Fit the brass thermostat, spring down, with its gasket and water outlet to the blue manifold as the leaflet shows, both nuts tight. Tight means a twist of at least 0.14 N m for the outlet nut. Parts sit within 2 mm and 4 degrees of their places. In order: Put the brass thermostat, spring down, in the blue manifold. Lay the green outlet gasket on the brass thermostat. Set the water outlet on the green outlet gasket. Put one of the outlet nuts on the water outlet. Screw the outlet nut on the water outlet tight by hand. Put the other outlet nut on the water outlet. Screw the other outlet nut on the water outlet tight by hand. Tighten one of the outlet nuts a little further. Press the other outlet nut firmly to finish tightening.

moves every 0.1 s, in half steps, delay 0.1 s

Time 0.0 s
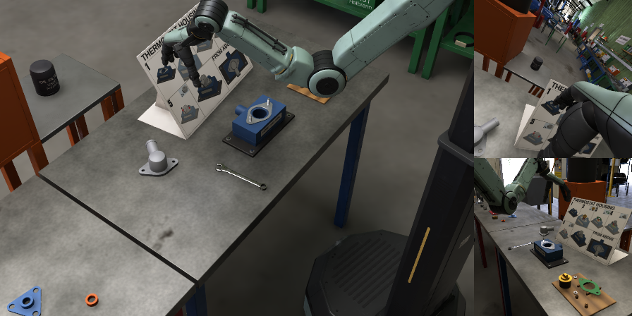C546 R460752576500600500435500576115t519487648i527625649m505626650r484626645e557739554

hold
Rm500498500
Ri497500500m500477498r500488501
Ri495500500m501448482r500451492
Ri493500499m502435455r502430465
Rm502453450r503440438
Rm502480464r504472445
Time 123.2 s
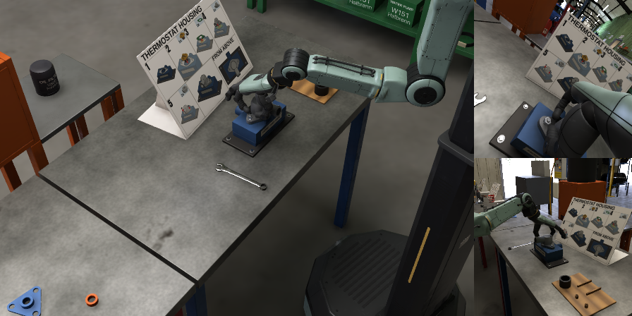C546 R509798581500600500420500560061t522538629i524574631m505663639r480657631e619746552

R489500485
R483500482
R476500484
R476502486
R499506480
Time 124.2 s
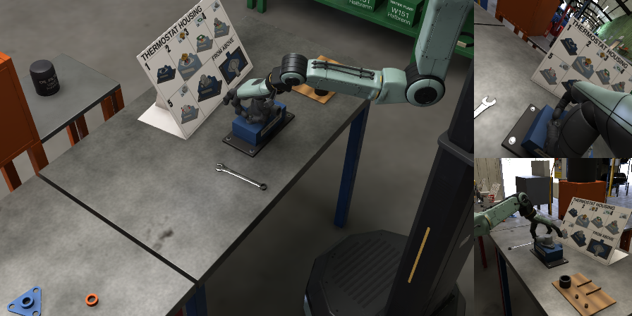C546 R509798575500600500420500560062t522539629i523576631m505663639r480657631e622746552

R517502516
R514502512
R491500516
R468498519
R470498509
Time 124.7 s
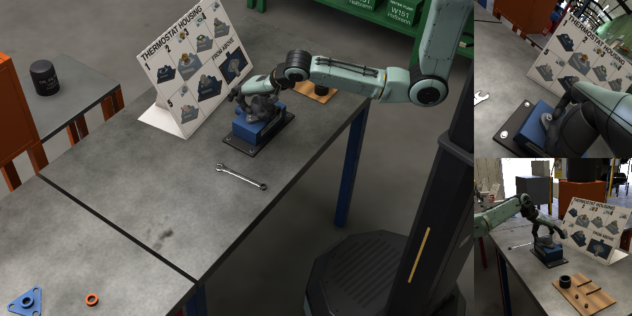C546 R511798580500600500420500560061t522539629i524574631m505663639r480657631e623746552

R485502494
R489502485
R486504481
R480504481
R479504478
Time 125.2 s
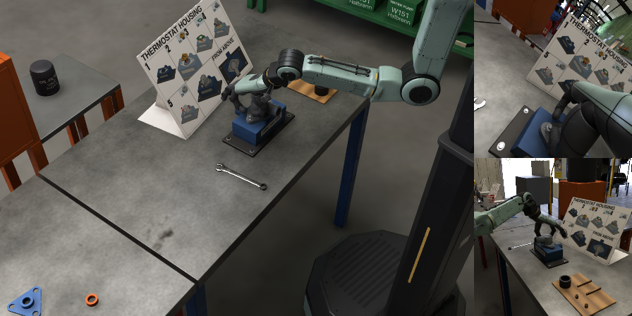C546 R507798579500600500420500560061t515539629i524574631m505663639r480657631e618746553

R500504468
R523506460
R523504481
R513498512
R512498524
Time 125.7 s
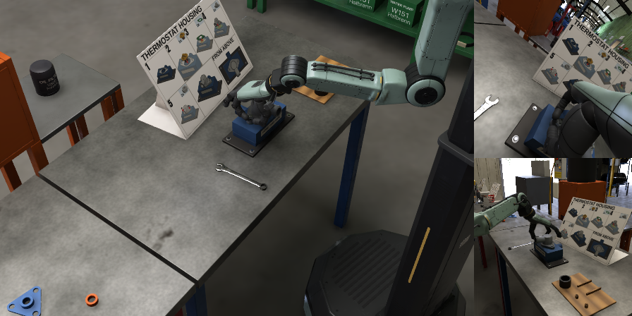C546 R509798573500600500420500559061t522539629i524574631m505663639r480657631e622746552

R516500528
R522502524
R515500515500502500500
R491500516
R467500517
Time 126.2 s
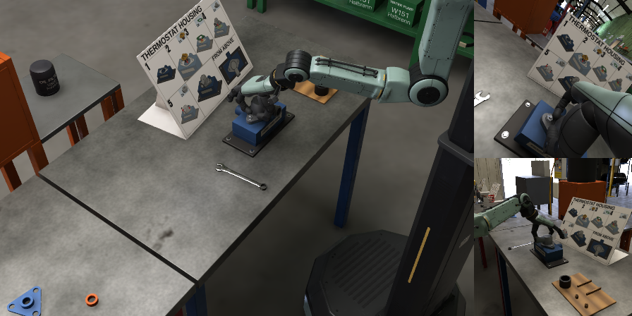C546 R512798579500600500420500560061t522539629i524574631m505663639r480657631e622746552

R471500508
R487502495
R489498485
R486498481
R480500481
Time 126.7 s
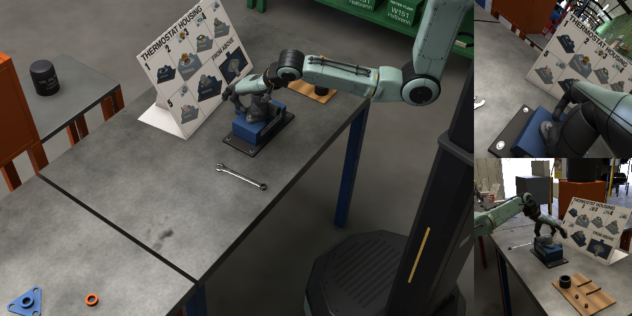C546 R508798580501600500420501560061t519538629i524574631m505663639r480657631e619746552

R476500484
R499502480
R526502478
R529502492
R515500511
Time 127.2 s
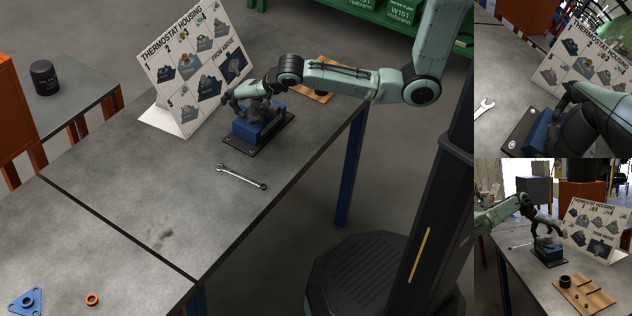C546 R509798574500600500420500560061t522539629i524574631m505663639r480657631e622746552

R513500521
R517502522
R517502516
R515502511
R502500512
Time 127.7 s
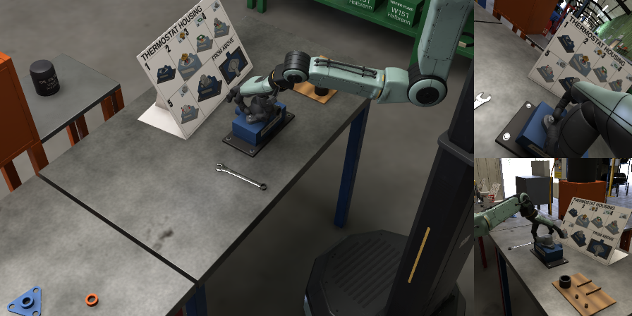C546 R512798578500600500420500560061t522539629i524575631m505663639r480657631e624746552

R486498514
hold
R494500504
hold
hold
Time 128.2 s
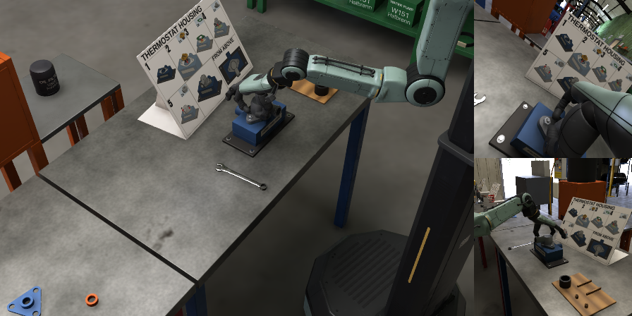C546 R510798580500600500420500560061t522539629i524574631m505663639r480657631e622746552

hold
hold
hold
hold
hold
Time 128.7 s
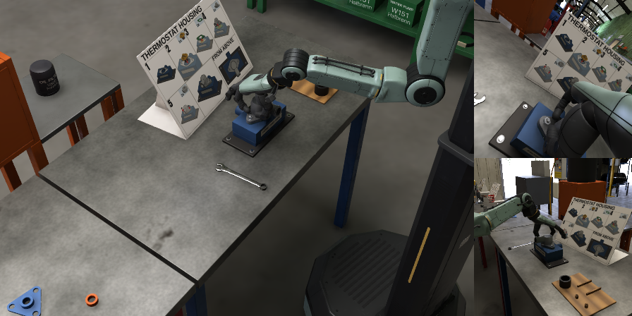C546 R510798580500600500420500560061t522539629i524574631m505663639r480657631e622746552

hold
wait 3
R491502505
R482502508
R485502500
R491500490
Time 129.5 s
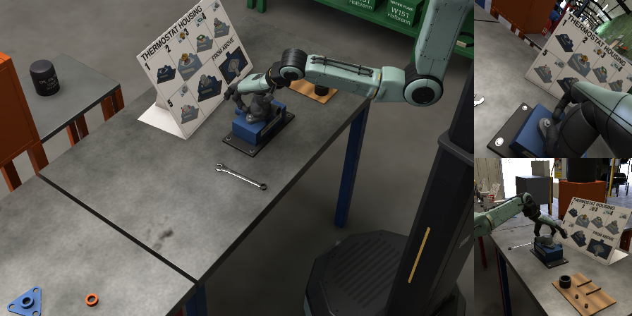C546 R508798581500600500420500560061t522538629i524574631m505663639r480657631e619746552

R490502483
R484500481
R478500480
R476500484
R502502479
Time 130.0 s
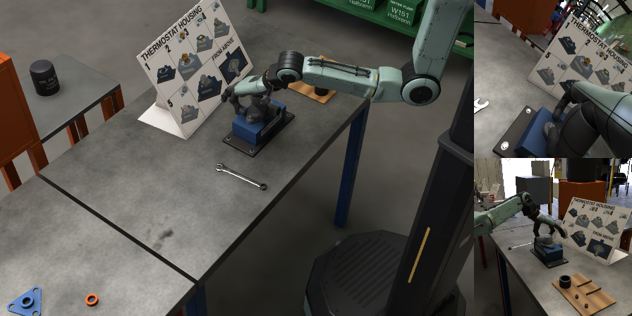C546 R506798577501600500420501560062t519537630i524574631m505663639r480657631e617746553

R527502476
R529502492
R515498511
R513500521
R519502523i500498499
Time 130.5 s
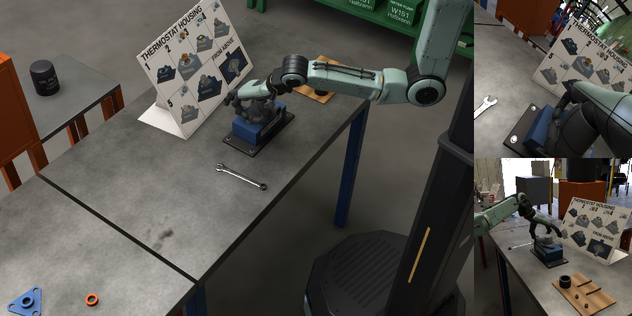C546 R509798574500600500420500560062t522539629i524576631m505663639r480657631e622746552

R523504518
R516502513
R493504517
R468502519
R468500509
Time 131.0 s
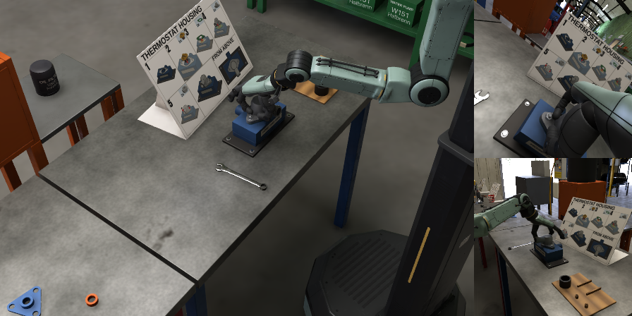C546 R512798579500600500420500560061t522539629i524574630m505663639r480657631e623746552

R485500494
R489498485
R486498481
R477498482
R475500487
